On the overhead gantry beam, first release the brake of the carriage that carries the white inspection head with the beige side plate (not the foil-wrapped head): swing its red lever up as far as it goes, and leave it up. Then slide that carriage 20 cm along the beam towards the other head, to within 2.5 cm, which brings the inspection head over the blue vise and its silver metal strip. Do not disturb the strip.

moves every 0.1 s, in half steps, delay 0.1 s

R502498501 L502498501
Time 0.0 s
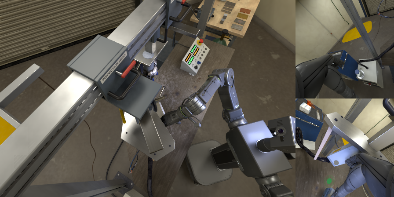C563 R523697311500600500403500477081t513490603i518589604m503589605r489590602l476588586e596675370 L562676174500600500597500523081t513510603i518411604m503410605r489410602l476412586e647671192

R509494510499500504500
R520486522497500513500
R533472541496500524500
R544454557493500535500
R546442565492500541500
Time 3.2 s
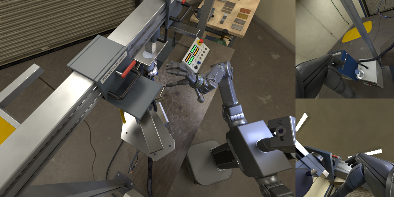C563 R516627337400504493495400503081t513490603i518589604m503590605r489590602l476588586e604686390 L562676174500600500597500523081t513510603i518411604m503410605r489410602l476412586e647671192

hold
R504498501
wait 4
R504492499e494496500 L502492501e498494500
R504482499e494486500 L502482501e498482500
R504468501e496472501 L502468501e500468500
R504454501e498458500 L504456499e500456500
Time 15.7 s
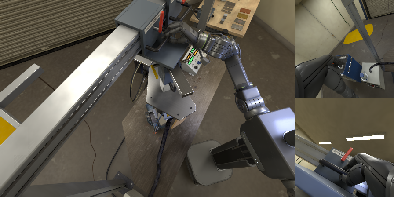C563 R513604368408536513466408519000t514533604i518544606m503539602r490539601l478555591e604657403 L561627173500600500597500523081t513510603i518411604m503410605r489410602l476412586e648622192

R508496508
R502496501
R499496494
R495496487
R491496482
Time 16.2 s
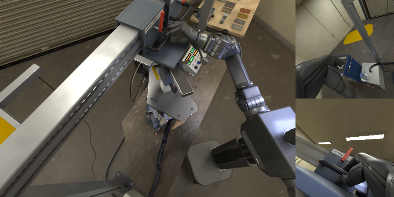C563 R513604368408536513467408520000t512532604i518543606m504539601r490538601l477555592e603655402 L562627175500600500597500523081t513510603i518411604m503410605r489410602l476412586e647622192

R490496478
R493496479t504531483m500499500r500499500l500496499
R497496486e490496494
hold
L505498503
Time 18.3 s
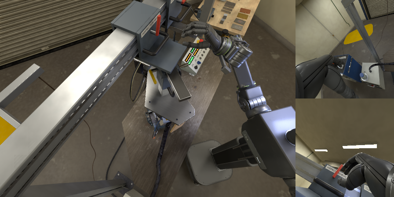C563 R530593352403520516482402511026t513519604i518559605m504558605r489559602l477567592e605650400 L562627174500600500597500523081t513510603i518411604m503410605r489410602l476412586e647622192

R529490486504500509500t500481500i500518500m500519500r500515501l500516495
R521492493t500482500i500518500m500519500r500518500l500512494
Rt500484498i500517499m500518500r500516500l500507497
R506498499t500490498l499505497
Rr500507500
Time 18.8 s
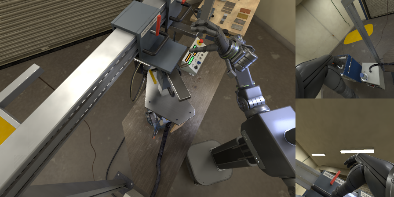C563 R535592350402514516487401509081t513491604i518588605m503588605r489585602l477586587e606649400 L563627174500600500597500523081t513510603i518411604m503410605r489410602l476412586e647622192

Rr500505500l500502499
Rl501500500
Rl501500500
hold
Rl500501500
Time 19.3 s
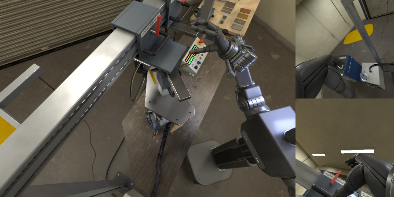C563 R534592350402514516487401509081t512490603i518589604m503589605r489590602l477587586e606650400 L562627175500600500597500523081t513510603i518411604m503410605r489410602l476412586e647622192

hold
hold
hold
hold
hold
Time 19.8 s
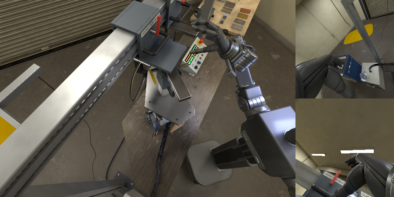C563 R534592350402514516487401509081t512490603i518589604m503589605r489590602l477587586e606650400 L562627174500600500597500523081t513510603i518411604m503410605r489410602l476412586e647622192

hold
hold
hold
hold
hold
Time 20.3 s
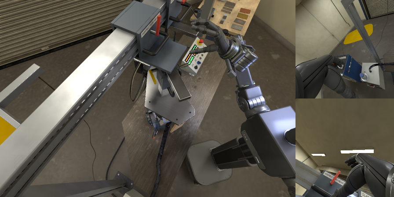C563 R534592350402514516487401509081t512490603i518589604m503589605r489590602l477587586e606650400 L562627174500600500597500523081t513510603i518411604m503410605r489410602l476412586e647622192

done
